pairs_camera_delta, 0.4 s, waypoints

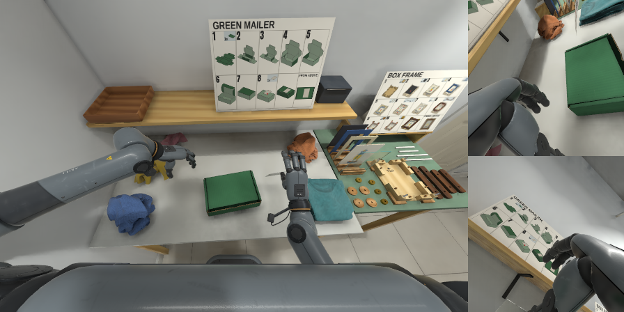R 187 32 572, 0 -51 86, 0 -86 -51, 76, tips 17 0 124, 28 92 125, 6 92 125, -17 92 121. L -207 53 619, -7 64 76, -76 46 -46, 75, tips 17 -1 124, 28 -92 125, 6 -92 125, -17 -92 121. Base. Head 0 53. Camera 714, 0 -60 -80

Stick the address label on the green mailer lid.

R: position x=-3 y=+0 z=+1 grip=+1 thumb thumb_x=+1 thumb_y=+0 thumb_z=+0 index index_x=+0 index_y=+0 index_z=+0 middle middle_x=+0 middle_y=+0 middle_z=+0 ring ring_x=+0 ring_y=+0 ring_z=+0 | L: position x=-1 y=+2 z=-1 grip=+1 thumb thumb_x=+0 thumb_y=+0 thumb_z=+0 index index_x=+0 index_y=+0 index_z=+0 middle middle_x=+0 middle_y=+0 middle_z=+0 ring ring_x=+0 ring_y=+1 ring_z=+0 | base forward=+0 left=+0 turn_left=+0.0
